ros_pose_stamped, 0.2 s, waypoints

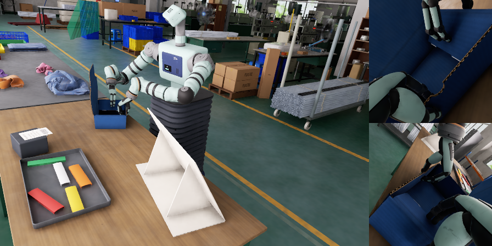R 454 -128 861, 3 3 -100, 55 83 5, 51, tips 13 8 105, 18 71 106, 3 71 106. L 471 25 845, -13 10 -99, -80 58 16, 0, tips 12 -33 104, 18 -43 104, 3 -43 104. Base. Camera 1300 1231 1462, -68 -61 -40, -70 71 10
right_pose: {position: {x: 0.4540, y: -0.1283, z: 0.8613}, orientation: {x: 0.288, y: 0.957, z: 0.021, w: 0.010}}
right_gripper: {position: 0.0506}
right_thumb: {thumb_x: 0.0127, thumb_y: 0.0077, thumb_z: 0.1047}
right_index: {index_x: 0.0178, index_y: 0.0705, index_z: 0.1057}
right_middle: {middle_x: 0.0034, middle_y: 0.0713, middle_z: 0.1055}
left_pose: {position: {x: 0.4706, y: 0.0254, z: 0.8454}, orientation: {x: 0.451, y: -0.889, z: -0.073, w: 0.039}}
left_gripper: {position: 0.0000}
left_thumb: {thumb_x: 0.0121, thumb_y: -0.0333, thumb_z: 0.1038}
left_index: {index_x: 0.0178, index_y: -0.0427, index_z: 0.1040}
left_middle: {middle_x: 0.0029, middle_y: -0.0429, middle_z: 0.1043}
base: {forward: 0.0000, left: 0.0000, turn_left: 0.000}

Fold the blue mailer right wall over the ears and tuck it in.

right_pose: {position: {x: 0.4532, y: -0.1288, z: 0.8568}, orientation: {x: 0.288, y: 0.957, z: 0.020, w: 0.010}}
right_gripper: {position: 0.0469}
right_thumb: {thumb_x: 0.0127, thumb_y: 0.0121, thumb_z: 0.1048}
right_index: {index_x: 0.0178, index_y: 0.0688, index_z: 0.1057}
right_middle: {middle_x: 0.0036, middle_y: 0.0700, middle_z: 0.1054}
left_pose: {position: {x: 0.4702, y: 0.0262, z: 0.8405}, orientation: {x: 0.452, y: -0.888, z: -0.077, w: 0.040}}
left_thumb: {thumb_x: 0.0186, thumb_y: -0.0690, thumb_z: 0.0805}
left_index: {index_x: 0.0158, index_y: -0.0246, index_z: 0.0940}
left_middle: {middle_x: 0.0051, middle_y: -0.0278, middle_z: 0.0945}
base: {forward: -0.0008, left: 0.0000, turn_left: 0.000}
